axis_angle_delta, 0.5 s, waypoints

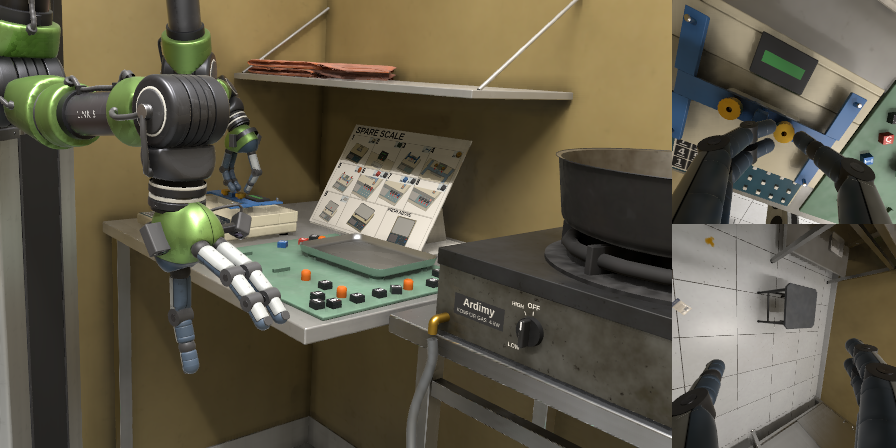R 335 -398 148, 48 -34 -81, 66 -47 59, 126, tips 0 -75 146, 12 74 147, -12 74 147. L 109 681 116, 0 0 -100, 91 -41 0, 19, tips 0 19 145, 12 -17 146, -12 -17 147. Base. Camera 497 -1076 423, -8 97 -21, 99 9 5

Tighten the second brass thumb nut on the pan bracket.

right position: 0.0 0.1 0.0; thumb: 0.0 0.0 0.0; index: 0.0 0.0 0.0; middle: 0.0 0.0 0.0
left position: -0.1 0.2 0.0; rotation: 0.00 0.01 1.00 49.2; gripper: 1.9; thumb: 0.0 0.0 0.0; middle: 0.0 0.0 0.0
base: 0.0 0.0 0.0
